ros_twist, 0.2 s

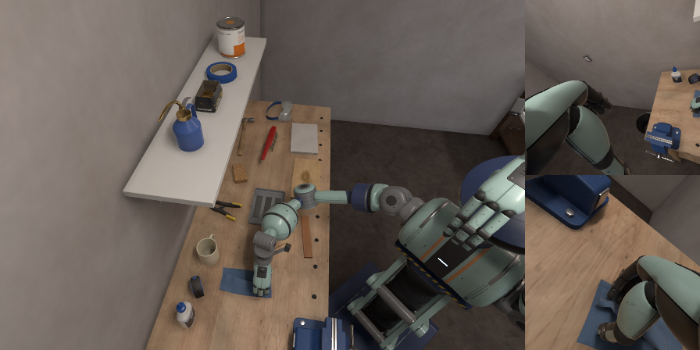R 536 -345 29, -14 -15 -98, 69 69 -20, 38, tips 15 20 124, 21 73 125, 4 73 125, -12 72 121. L 313 -33 694, 0 0 -100, -100 0 0, 96, tips 15 12 123, 21 -106 124, 4 -106 125, -13 -107 122. Camera 784 -28 1144, -38 -52 -76, -81 59 0

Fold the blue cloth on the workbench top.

right_twist: {linear: {x: -0.046, y: -0.051, z: -0.001}, angular: {x: 0.00, y: 0.00, z: 0.00}}
right_gripper: {position: 0.036}
right_thumb: {thumb_x: 0.000, thumb_y: 0.000, thumb_z: 0.000}
right_index: {index_x: 0.000, index_y: 0.000, index_z: 0.000}
right_middle: {middle_x: 0.000, middle_y: 0.000, middle_z: 0.000}
right_ring: {ring_x: 0.000, ring_y: 0.000, ring_z: 0.000}
left_twist: {linear: {x: 0.000, y: 0.000, z: 0.000}, angular: {x: 0.00, y: 0.00, z: 0.00}}
left_gripper: {position: 0.096}
left_thumb: {thumb_x: 0.000, thumb_y: 0.000, thumb_z: 0.000}
left_index: {index_x: 0.000, index_y: 0.000, index_z: 0.000}
left_middle: {middle_x: 0.000, middle_y: 0.000, middle_z: 0.000}
left_ring: {ring_x: 0.000, ring_y: 0.000, ring_z: 0.000}
